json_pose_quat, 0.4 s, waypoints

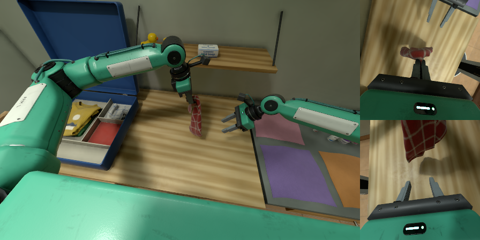R 526 -142 138, 1 63 -78, 100 -1 0, 50. L 546 29 259, 4 -31 -95, -99 -16 0, 3. Base. Head 9 52. Camera 130 10 647, 61 9 -79, 15 -99 0
{"right": {"position": [0.526, -0.142, 0.138], "rotation": [0.232, -0.670, -0.664, -0.236], "gripper": 0.050}, "left": {"position": [0.546, 0.029, 0.259], "rotation": [0.104, 0.751, -0.642, 0.119], "gripper": 0.003}, "base": [0.000, 0.000, 0.000], "head": [0.152, 0.899]}

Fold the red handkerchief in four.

{"right": {"position": [0.532, -0.134, 0.136], "rotation": [0.176, -0.688, -0.682, -0.178]}, "left": {"position": [0.544, 0.052, 0.225], "rotation": [0.111, 0.755, -0.632, 0.134], "gripper": 0.000}, "head": [0.149, 0.899]}
